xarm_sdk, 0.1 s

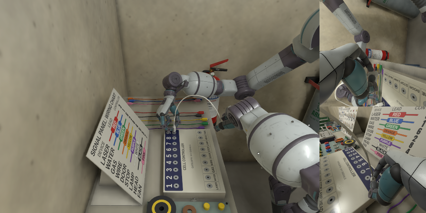R 687 -81 60, -37 45 -81, 76 65 2, 1, tips 23 43 133, 27 72 136, 9 56 78. L 499 18 169, 50 -40 -77, 63 78 0, 1, tips 24 -43 133, 28 -72 135, 8 -56 78. Base. Camera 703 747 761, 5 -83 -56, -100 -4 -3
right.set_servo_cartesian([686.6, -81.5, 59.5, 178.9, -35.5, 131.3])
right.set_gripper_position(5)
right.move_thumb(22.8, 42.8, 132.7)
right.move_index(27.3, 71.6, 135.8)
right.move_middle(8.5, 56.1, 78.5)
left.set_servo_cartesian([499.1, 18.1, 168.5, -180.0, 40.0, 141.0])
left.set_gripper_position(7)
left.move_thumb(24.2, -42.8, 132.7)
left.move_index(27.5, -71.9, 135.4)
left.move_middle(8.4, -56.4, 78.1)
base.move(0.0, 0.0, 0.0)

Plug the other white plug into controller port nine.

right.set_servo_cartesian([686.7, -81.3, 56.4, 179.0, -35.5, 131.3])
right.set_gripper_position(0)
right.move_thumb(24.6, 51.4, 128.9)
right.move_index(29.3, 60.6, 129.8)
right.move_middle(8.6, 56.1, 78.6)
left.set_servo_cartesian([499.3, 18.1, 168.3, -179.9, 40.0, 141.0])
left.set_gripper_position(4)
left.move_thumb(25.7, -50.0, 129.8)
left.move_index(28.8, -63.9, 130.6)
left.move_middle(8.4, -55.9, 78.5)
base.move(-0.1, -0.1, 0.0)
